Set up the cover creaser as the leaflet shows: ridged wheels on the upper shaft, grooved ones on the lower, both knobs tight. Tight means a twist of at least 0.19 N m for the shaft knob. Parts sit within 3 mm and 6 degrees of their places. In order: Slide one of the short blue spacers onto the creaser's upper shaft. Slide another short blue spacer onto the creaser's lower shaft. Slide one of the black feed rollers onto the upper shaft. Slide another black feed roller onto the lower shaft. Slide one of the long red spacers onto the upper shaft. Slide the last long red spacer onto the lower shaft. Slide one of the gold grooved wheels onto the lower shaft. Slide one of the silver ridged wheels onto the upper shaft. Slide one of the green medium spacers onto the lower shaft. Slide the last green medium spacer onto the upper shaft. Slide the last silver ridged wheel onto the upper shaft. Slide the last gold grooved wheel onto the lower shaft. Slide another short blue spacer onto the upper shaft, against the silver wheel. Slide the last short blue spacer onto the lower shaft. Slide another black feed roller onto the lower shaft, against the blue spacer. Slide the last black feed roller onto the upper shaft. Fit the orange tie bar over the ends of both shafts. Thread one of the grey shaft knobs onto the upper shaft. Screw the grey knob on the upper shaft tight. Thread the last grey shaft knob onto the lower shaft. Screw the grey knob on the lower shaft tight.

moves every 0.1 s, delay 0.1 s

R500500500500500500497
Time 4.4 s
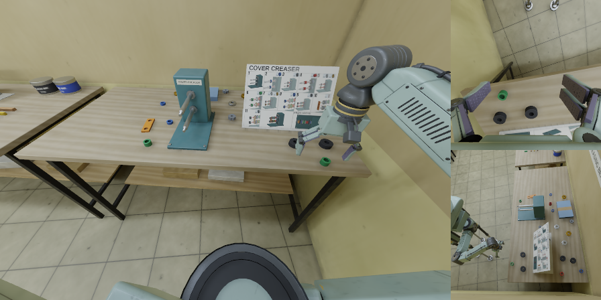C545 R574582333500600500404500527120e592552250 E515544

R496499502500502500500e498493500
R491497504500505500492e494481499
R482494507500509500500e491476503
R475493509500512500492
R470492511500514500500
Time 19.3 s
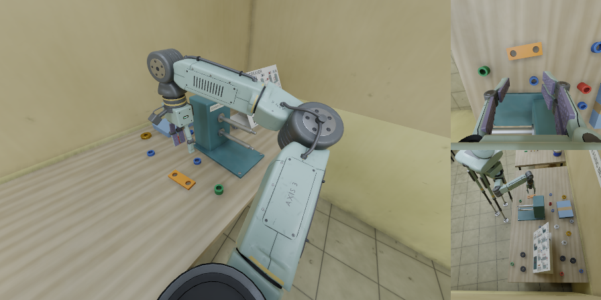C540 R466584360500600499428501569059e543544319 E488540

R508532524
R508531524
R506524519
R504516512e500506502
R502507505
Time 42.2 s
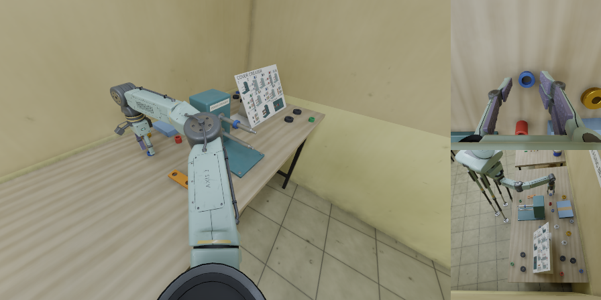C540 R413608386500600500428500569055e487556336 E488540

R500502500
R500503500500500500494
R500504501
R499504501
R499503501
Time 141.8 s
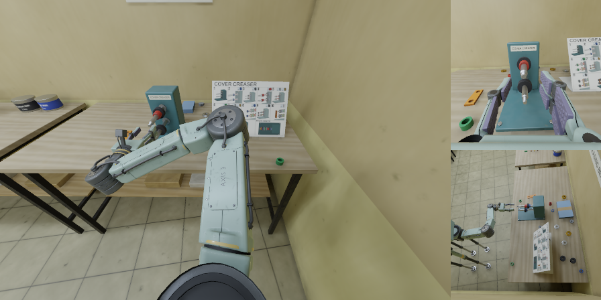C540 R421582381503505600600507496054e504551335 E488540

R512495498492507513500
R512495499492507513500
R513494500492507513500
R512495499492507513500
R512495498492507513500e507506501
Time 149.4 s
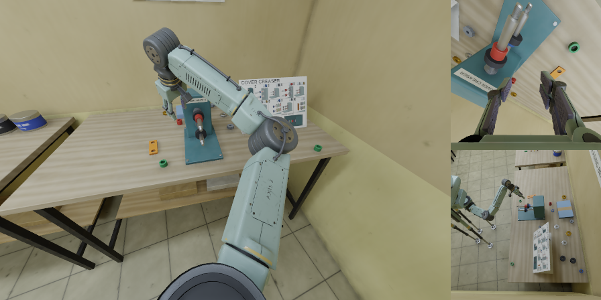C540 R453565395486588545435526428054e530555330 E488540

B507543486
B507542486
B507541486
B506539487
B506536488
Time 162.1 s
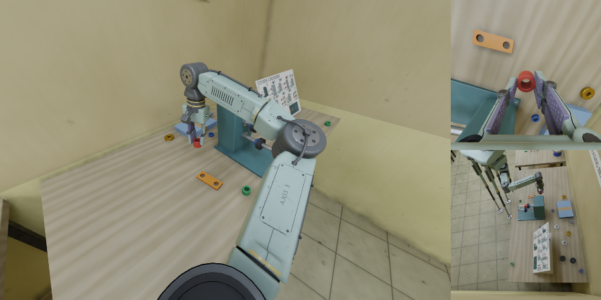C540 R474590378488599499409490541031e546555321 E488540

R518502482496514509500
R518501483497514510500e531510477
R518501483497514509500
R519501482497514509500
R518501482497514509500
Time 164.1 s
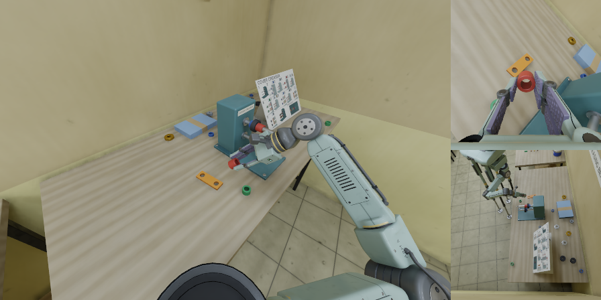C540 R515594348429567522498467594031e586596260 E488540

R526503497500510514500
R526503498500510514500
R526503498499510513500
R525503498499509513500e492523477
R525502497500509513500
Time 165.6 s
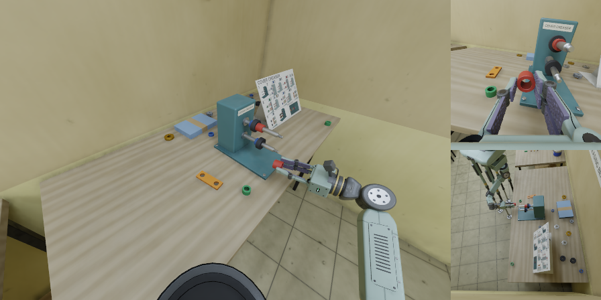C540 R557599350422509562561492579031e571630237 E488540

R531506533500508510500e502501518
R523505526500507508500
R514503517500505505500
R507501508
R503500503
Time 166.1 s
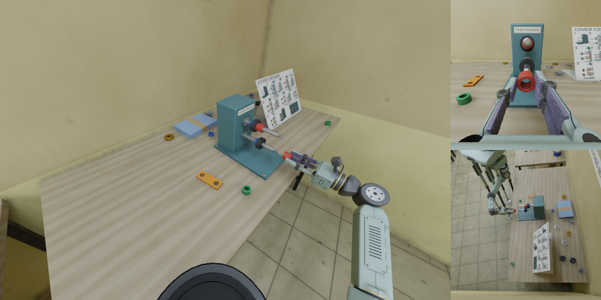C540 R567601361428500569569500572032e572631243 E488540

hold
hold
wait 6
R498500501
R496500502
R494501503500501501500
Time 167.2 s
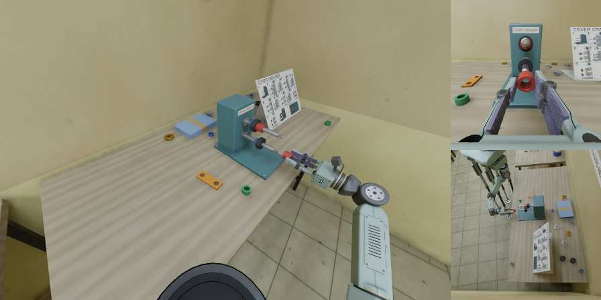C540 R567600361428500569569500572032e572631243 E488540

R494501504
R495501504
R495500503
R495500503
R495500504
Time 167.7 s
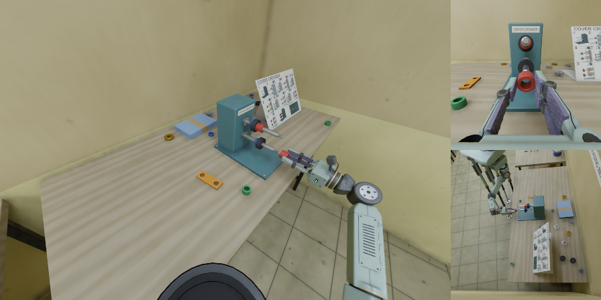C540 R564601363428500570570501572032e571632244 E488540

R495500505
R495500505
R495500504
R496500504
R496500504
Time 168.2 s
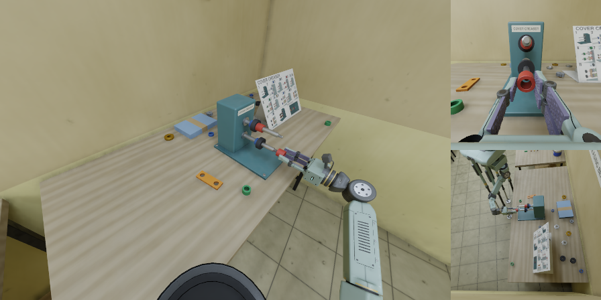C540 R561601366428500570570501572032e571632245 E488540

R496500504
R496500504
R495500504e502497501
R495500504
R496500504
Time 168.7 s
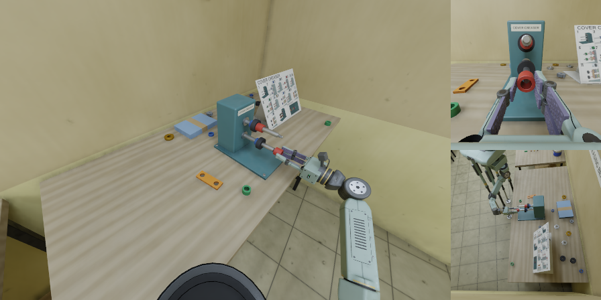C540 R559601368428500570570501572032e571632246 E488540

R496500504
R495500504
R495499504
R495499504
R495499504
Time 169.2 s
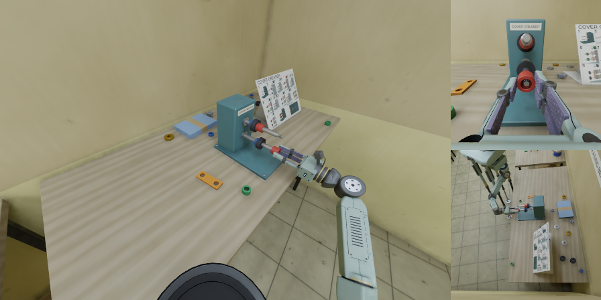C540 R557601370428500570570501572032e571632247 E488540

R495499504
R495499504
R495500504
R495500504
R495500504
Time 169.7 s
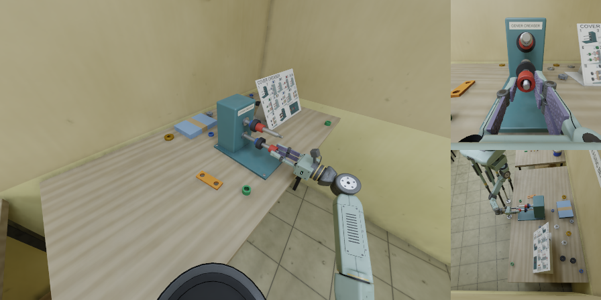C540 R555601372428500570570501572032e571632249 E488540

R495499504
R495499504
R495499504
R495499503
R495499503
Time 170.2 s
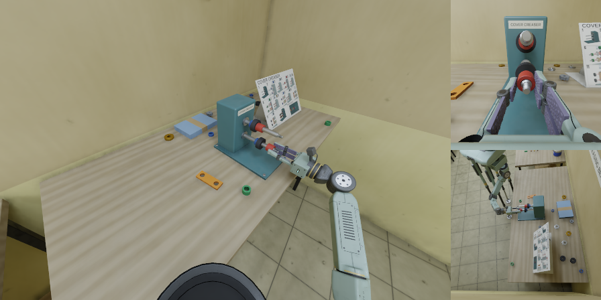C540 R552601374429500570570501571032e571632250 E488540

R495499504
R494499504
R494499504
R495499504
R495499504
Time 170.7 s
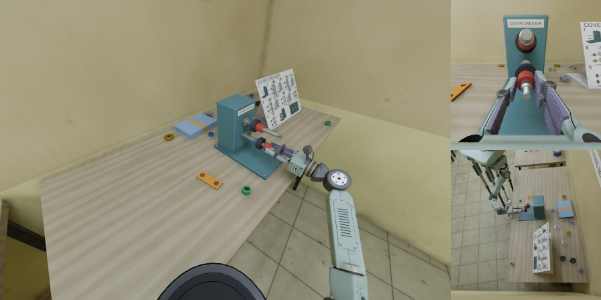C540 R550601376428500570570501572032e571632252 E488540

R495499504
R495499504
R494499503
R495499503
R495499503
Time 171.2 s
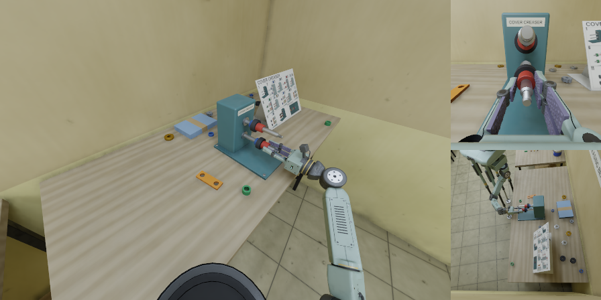C540 R548601378429500570570501571032e571632253 E488540

R494499504
R494499504
R494499504
R494499504e502496502
R494499504
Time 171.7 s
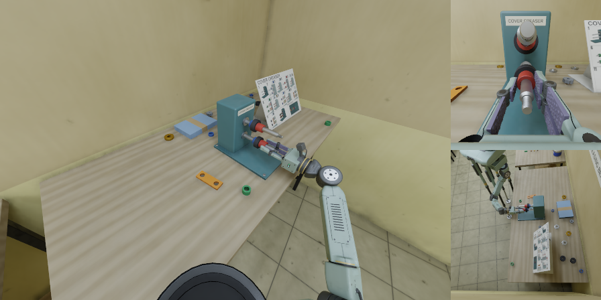C540 R546601381428500570570501572032e571632255 E488540

R494499503
R494499503
R494499504
R494499504
R494499504
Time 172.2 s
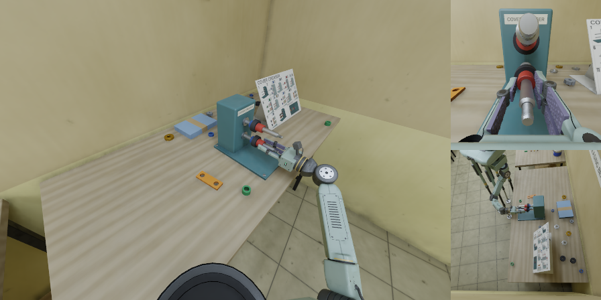C540 R544601383429500570570501571032e571631256 E488540

R494500503
R495500503
R495500503
R495500503
R496500502
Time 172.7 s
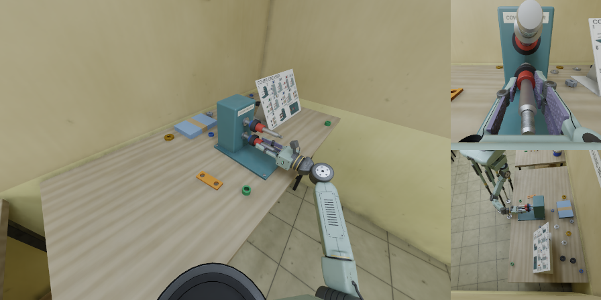C540 R542601384429500570570501571032e571632257 E488540

hold
hold
R500500500500500500500
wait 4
R500500500500500500540
R500500500500500500540
R500500500500500500540
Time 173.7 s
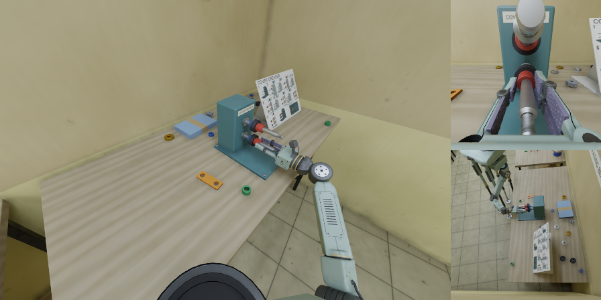C540 R541601385429500570570501571037e571631258 E488540

R500500500500500500537
hold
hold
hold
hold
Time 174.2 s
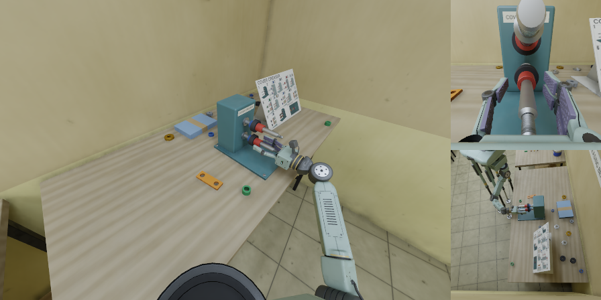C540 R541601385429500570570501571074e571631258 E488540

hold
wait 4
R501500500500499500500
hold
hold
hold
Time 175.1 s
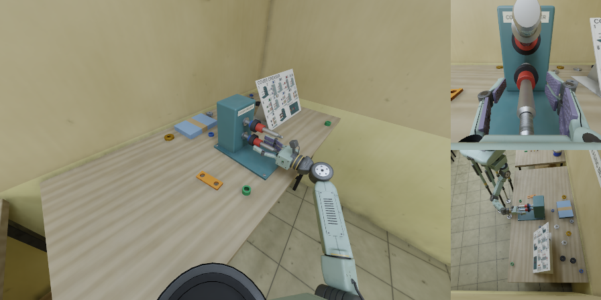C540 R542601385428500569569501572074e571631258 E488540

R504500494
R511500488
R519499482
R525499478
R528499474
R527500473e502498481
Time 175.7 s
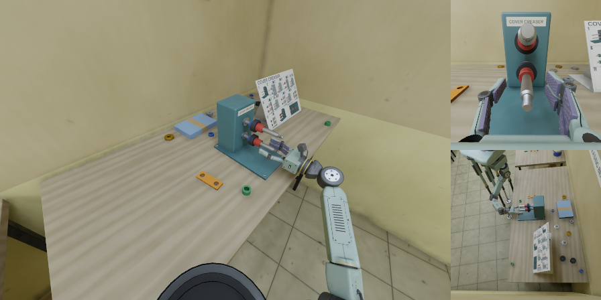C540 R550601377428500570570501572074e570633251 E488540

R527500473
R527501474
R521501480
R513500487
R506500494
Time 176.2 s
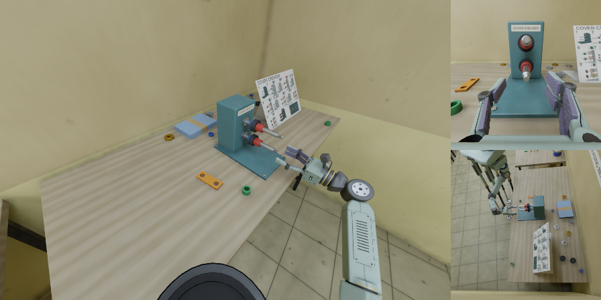C540 R562601364428500570570501572074e571632244 E488540

hold
hold
hold
R494498494500498497500
R487496485500496494500
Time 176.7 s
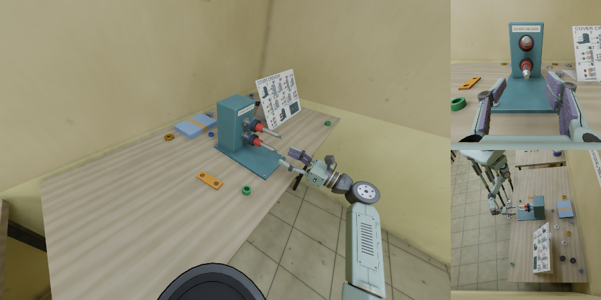C540 R562601362427502568568499573074e571632244 E488540

R479494476500493490500e504492485
R475494471500491488500
R473495470500490486500
R473495473500490486500
R473496481500490486500
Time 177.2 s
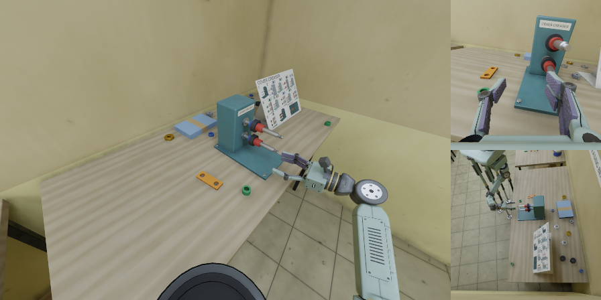C540 R549598348420519557555485582074e573628237 E488540

R472496487500489486500e512481501
R472497494500489486500
R472496498500490486500
R472496501500490486500
R472496502500490486500
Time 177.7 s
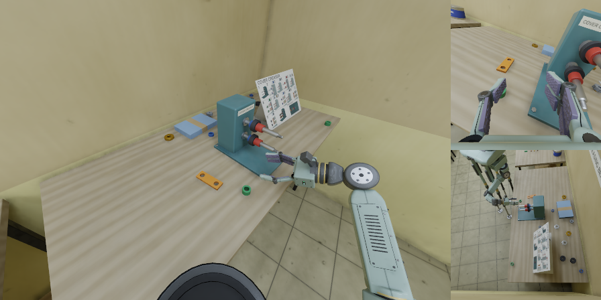C540 R536596346418537543536475590074e579618241 E488540

R472497503500490486500
R472497502500490486500
R472497501500490486500e510472521
R472497501500490486500
R471497501500490486500
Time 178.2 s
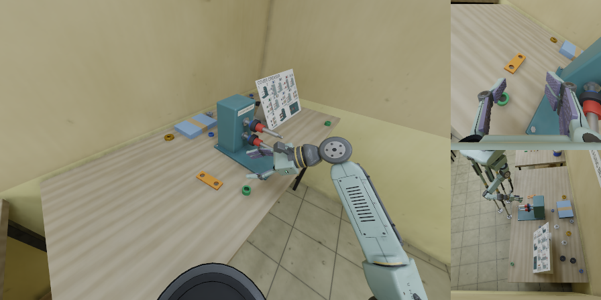C540 R522595347424558529512469594074e585604252 E488540

R471497502501490486500
R472497502501490487500e504469527
R472497502500490487500
R471498504500491486500
R470498507500491486500
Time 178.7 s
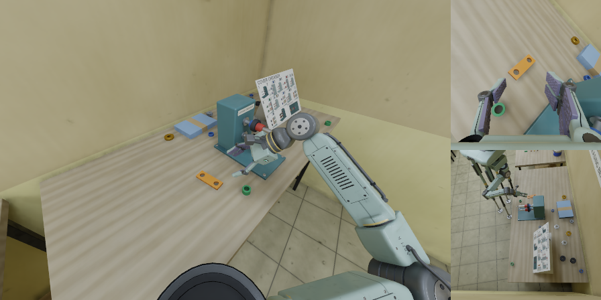C540 R507593348436575516487468594074e586587268 E488540

R469499511500491486500
R469500516500491486500
R468502522500492486500
R468503526500493486500e474464549
R466503530500493485500
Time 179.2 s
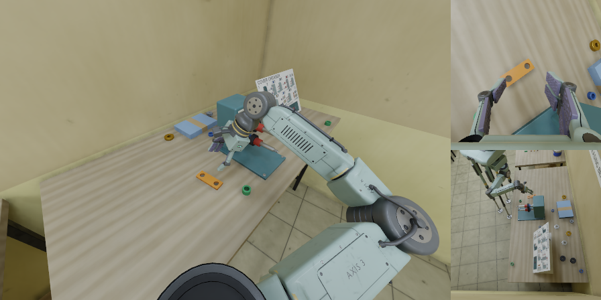C540 R490594357456589507465475590074e577570292 E488540

R468504531500494486500
R467505534500493486500
R468505537500493485500
R470505538500494486500e447477542
R470505539500494486500
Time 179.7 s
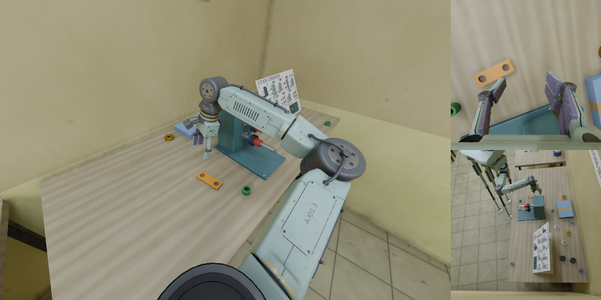C540 R473596375479598502449488585074e553556317 E488540

R474506539500495490500
R474506541501496493500
R477508544501497494500e450500525
R479509544501497494500
R480508545501497495500
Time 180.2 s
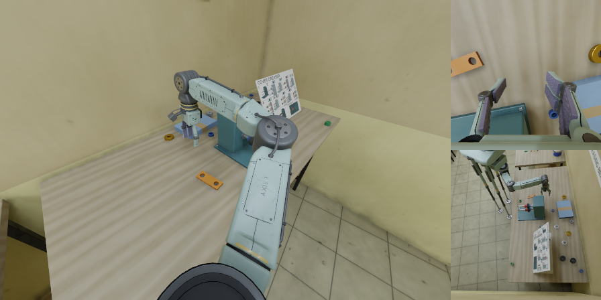C540 R460600399495600500441497581074e525555332 E488540

R480509544501497495500
R484506534501497496500
R490504521501498497500
R497502510
hold
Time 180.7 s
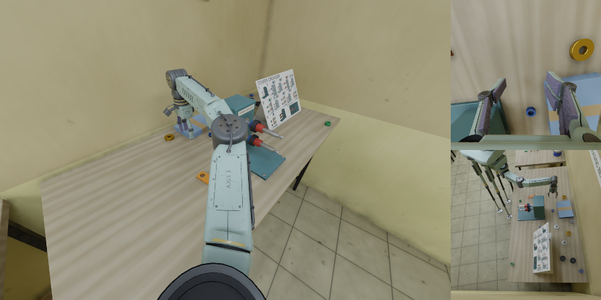C540 R453602411500600500438500579074e502558337 E488540

R501501502
hold
hold
hold
B503496504
B508489511
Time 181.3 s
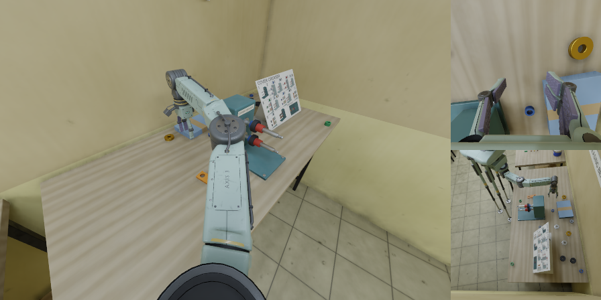C540 R454602411500600500438500579074e503558337 E488540

B515481520
B521474527
B526468534
B530463538
B532461541
